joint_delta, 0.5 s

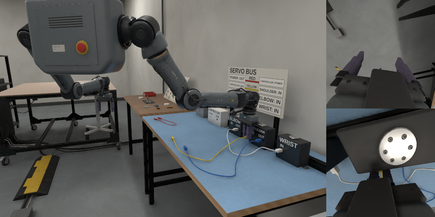R joints 18 24 51 61 1 -91 4, 362 -702 852, 0 0 -100, -87 -50 0, 15. L joints 33 0 0 64 -2 -97 3, 611 238 902, 0 0 -100, 0 -100 0, 94. Torso joints 523. Base. Camera -800 -500 1263, 95 21 -23, 21 -98 -1

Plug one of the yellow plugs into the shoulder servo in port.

R520523492454498517500493 L501500500499500500500500 B500500500
